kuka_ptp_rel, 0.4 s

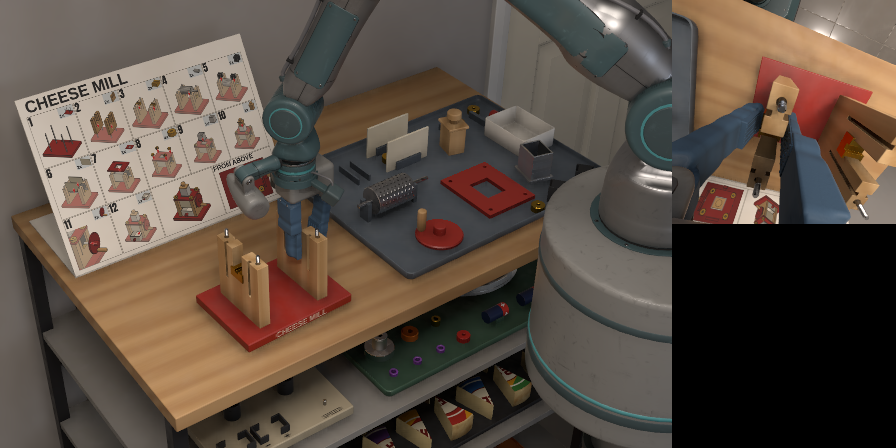R joints -40 49 107 0 24 36, 433 335 95, 0 0 -100, -7 100 0, 26. Torso joints 369. Base. Camera -759 1073 1165, 67 -46 -59, -56 -83 1

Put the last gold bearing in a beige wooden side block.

PTP_REL {A1 -0.01, A2 -0.07, A3 0.09, A4 -0.04, A5 -0.07, A6 0.04}
GRIP(41.8)
